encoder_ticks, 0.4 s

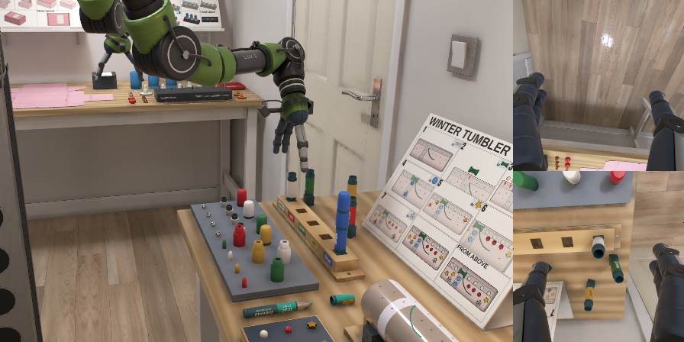R joints -25 21 69 -37 -107 -69, 546 -73 131, 0 0 -100, 3 100 0, 126, tips 0 -75 146, 12 74 147, -12 73 147. L joints 65 31 64 -38 -110 -74, 253 741 198, 0 0 -100, -100 0 0, 126, tips 0 75 145, 12 -74 147, -12 -74 147. Torso joints 802. Base. Camera 22 -1178 519, 34 88 -33, 93 -36 2
1765,2289,2833,1631,833,1264,126,0,-75,146,12,74,147,-12,73,147,2787,2405,2778,1612,794,1207,126,0,75,145,12,-74,147,-12,-74,147,802,0,0,2048

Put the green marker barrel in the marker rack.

1762,2299,2816,1620,868,1226,118,0,-66,147,12,66,148,-12,66,148,2787,2405,2778,1612,794,1207,126,0,75,145,12,-74,147,-12,-74,147,802,0,0,2048
